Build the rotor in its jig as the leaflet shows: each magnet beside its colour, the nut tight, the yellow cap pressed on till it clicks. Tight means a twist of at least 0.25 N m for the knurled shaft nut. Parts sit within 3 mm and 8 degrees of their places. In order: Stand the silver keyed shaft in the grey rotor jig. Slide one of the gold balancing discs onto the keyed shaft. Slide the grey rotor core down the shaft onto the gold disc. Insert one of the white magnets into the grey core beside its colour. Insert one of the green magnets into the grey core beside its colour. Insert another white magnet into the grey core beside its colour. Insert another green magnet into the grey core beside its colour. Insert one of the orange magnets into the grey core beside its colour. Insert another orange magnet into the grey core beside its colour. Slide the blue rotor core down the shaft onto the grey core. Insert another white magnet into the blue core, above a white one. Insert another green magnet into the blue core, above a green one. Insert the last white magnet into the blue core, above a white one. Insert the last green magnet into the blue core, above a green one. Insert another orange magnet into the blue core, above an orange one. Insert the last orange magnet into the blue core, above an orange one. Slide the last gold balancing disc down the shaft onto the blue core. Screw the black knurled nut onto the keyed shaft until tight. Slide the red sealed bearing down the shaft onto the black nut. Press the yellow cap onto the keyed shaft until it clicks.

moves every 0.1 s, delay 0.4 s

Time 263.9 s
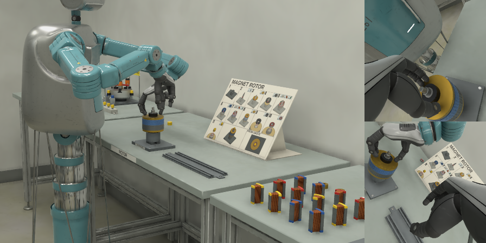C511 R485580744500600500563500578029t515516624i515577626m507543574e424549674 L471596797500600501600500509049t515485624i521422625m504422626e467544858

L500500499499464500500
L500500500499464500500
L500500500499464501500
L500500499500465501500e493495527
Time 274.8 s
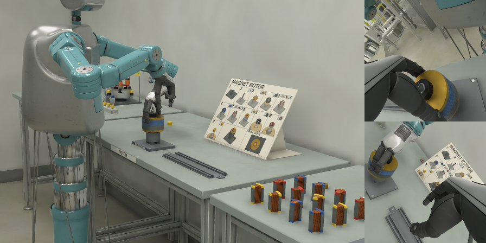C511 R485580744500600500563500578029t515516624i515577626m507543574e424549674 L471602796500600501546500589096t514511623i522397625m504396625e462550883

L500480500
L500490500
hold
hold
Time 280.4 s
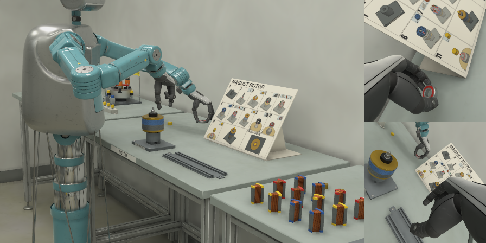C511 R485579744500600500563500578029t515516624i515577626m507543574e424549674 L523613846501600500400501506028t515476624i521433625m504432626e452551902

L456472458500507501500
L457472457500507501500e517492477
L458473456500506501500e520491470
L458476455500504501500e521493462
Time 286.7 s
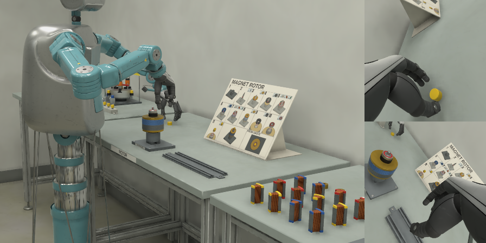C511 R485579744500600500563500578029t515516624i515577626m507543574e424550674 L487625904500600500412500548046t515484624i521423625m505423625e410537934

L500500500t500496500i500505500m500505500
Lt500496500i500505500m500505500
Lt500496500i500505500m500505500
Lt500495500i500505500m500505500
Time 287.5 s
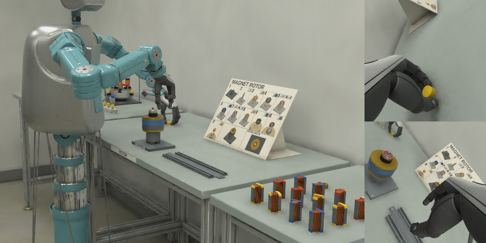C511 R485580745500600500563500578029t515516624i515577626m507543574e424550674 L487629904499600500412500548025t515475624i521435626m504435625e412538934

Lt502478493i499513495m500506497
Lt503471489i499518493m501509496
L500499500m501509496
L500494499t502475491i499517493
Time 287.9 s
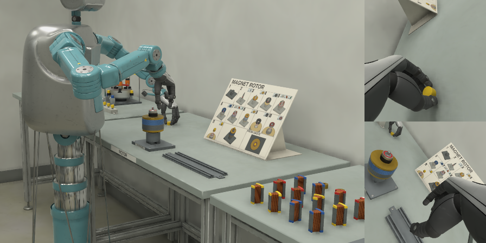C511 R485580744500600500563500578029t515516624i515577626m507543574e424549674 L487629904500600500412500548019t515472625i521439626m504439626e412538934

L500488496t501481494i499513495m500508497
L498482481
L495479463
L493477449e503494500
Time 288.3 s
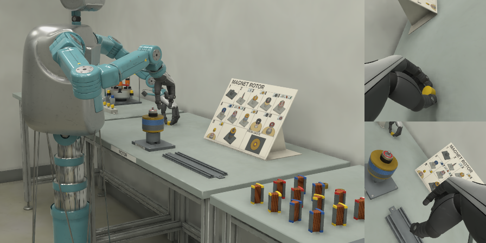C511 R485580744500600500563500578029t515516624i515577626m507543574e424550674 L487629904499600500412500548015t516469624i522440625m504439625e412538934

L492475441500501500500t502478492i498514495m501508497
L492475438t502475490i498516493m501509496
L492476437500502500500t502472489i498518493m501510496
L491476438500502500500
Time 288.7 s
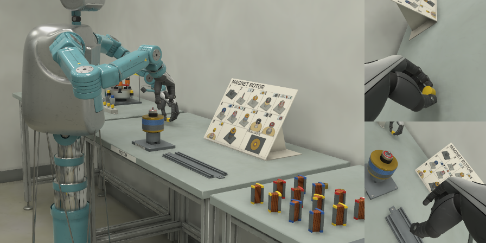C511 R485579745500600500563500578029t515516624i515577626m507543574e424549674 L486622896499600500412500548015t516470624i522440625m504439625e410536934

L491476438499503500500
L491476437499503500500m501511495e540505481
L491476437500503500500e546504476
L490477438500503500500e549503469
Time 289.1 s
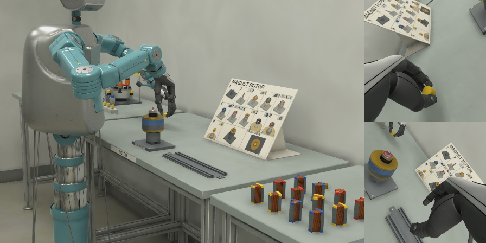C511 R485580745500600500563500578029t515516624i515577626m507543574e424549674 L482612871500600500413500550015t516469624i522440625m504439625e416536933

L490477438500504500500e550503462
L490476437499504500500e549500456
L490477437499503500500e547499448
L490478438500503500500e543496442
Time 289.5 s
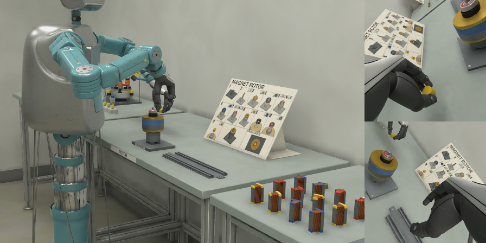C511 R485580745500600500563500578029t515516624i515577626m507543574e424549674 L478600841500600500416500554015t516469624i522440625m504439625e437539921

L490480441e537495440
L492486451e526496449
L495492465499501500500
L497497482
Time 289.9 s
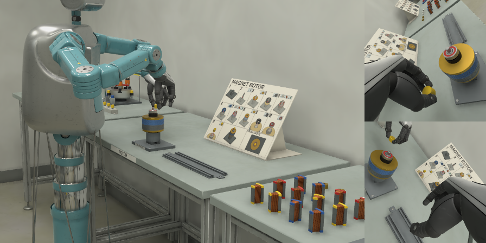C511 R485579745500600500563500578029t515516624i515577626m507543574e424549674 L473591815500600500418500558015t516469624i522440625m504439625e457538900

Lt501480493i499514494m500509496
L500500499t501481494i499513495m500508497
hold
L500500500
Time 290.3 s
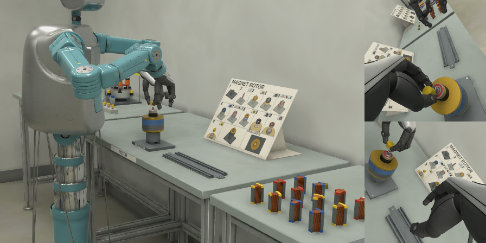C511 R485579744500600500563500578029t515516624i515577626m507543574e424549674 L470586798500600500419500559015t516469624i522440625m504439625e464537885

L501502500
L502505500
L502508500
L501508500
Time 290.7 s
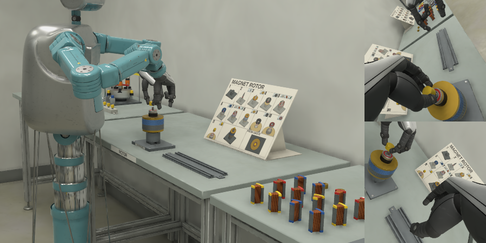C511 R485580745500600500563500578029t515516624i515577626m507543574e424549674 L470585796500600499419500559015t516470624i522440625m503439625e465538883

L501507500
L500508500t501479493i498514495
L500508500t501480494i498513496
L499507500
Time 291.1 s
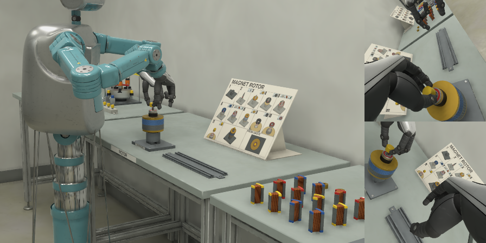C511 R485580744500600500563500578029t515516624i515577626m507543574e424549674 L471587796500600499419500559015t516470624i522440625m503439625e465539884

L499506501t501479493i499514495
L500505501501500500500t501476491i499516493m501509496
Lt502474490i499518493m501510496
Lt502472489i499518492m501510495
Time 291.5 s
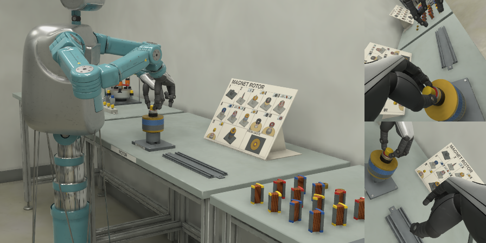C511 R485580744500600500563500578029t515516624i515577626m507543574e424549674 L471590796500600499419500559015t515470624i521440625m503439625e464541884

hold
Lt502473489
L499502501
L499501501
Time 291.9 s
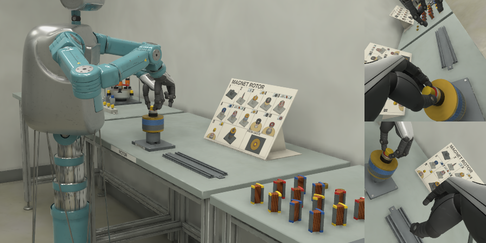C511 R485580744500600500563500578029t515516624i515577626m507543574e424549674 L471591796501600500419501559015t515470624i521440625m503440625e464541883

L500499501
L500498501
L500498501
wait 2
Lt500486496i500510497m501506498
L500499501t500501500i500501500m500501500
Li500499500m500499500
Lt500501500i499499500m500498500
Lt500501499i499499499m500498499
L500498501t500502499i500498499m500498499
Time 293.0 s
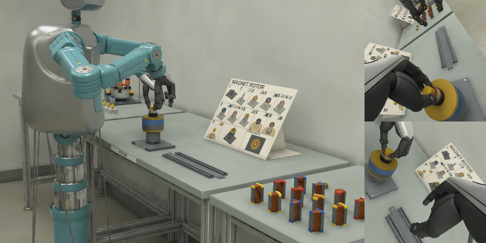C511 R485579744500600500563500578029t515516624i515577626m507543574e424549674 L471590796500600500419500559016t515470624i521439625m503439625e464541883

L502492504t500508500i500491500m500491500
L506486509t500513500i500484499m500486500
L516483521t500516501i500481500m501483501
L524483533t500517501i500482500m501483500e487483535
L528483539t500513500m501487500e483482539
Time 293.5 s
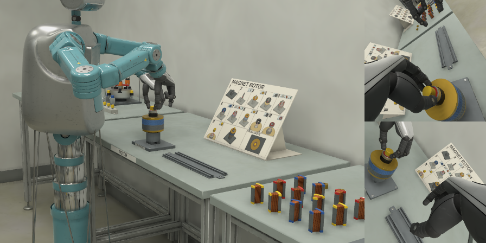C511 R485580744500600500563500578029t515516624i515577626m507543574e424549674 L471590796500600500419500559021t516472624i521436625m503436625e464541884

L527483538
L522486530m500497500
L516490521
L509495511
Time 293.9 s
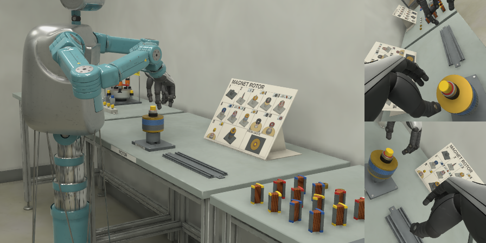C511 R485580744500600500563500578029t515516624i515577626m507543574e424549674 L478583806500600500419500559062t515491625i521414625m504415626e460533897

L503498504
hold
hold
hold
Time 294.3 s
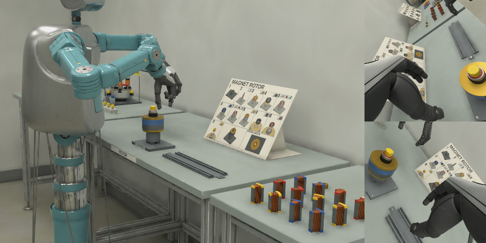C511 R485579745500600500563500578029t515516624i515577626m507543574e424549674 L486578817500600500419500559070t515496624i521411625m504411625e455531905

hold
hold
hold
hold
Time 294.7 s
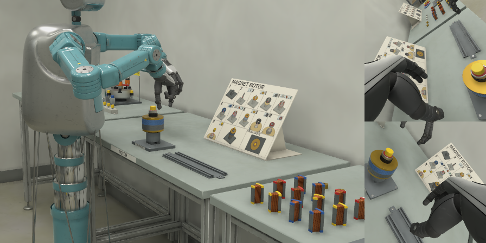C511 R485580744500600500563500578029t515516624i515577626m507543574e424549674 L487577818500600500419500559071t515496624i521411625m504411625e454531905

hold
hold
hold
hold
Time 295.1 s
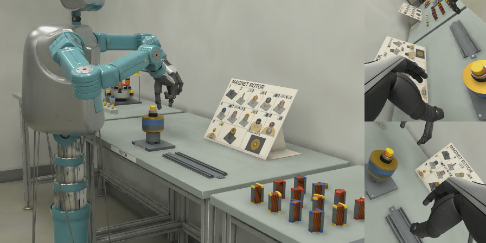C511 R485579744500600500563500578029t515516624i515577626m507543574e424550674 L487577818500600500419500559071t515496624i521411625m504411625e454531905

done
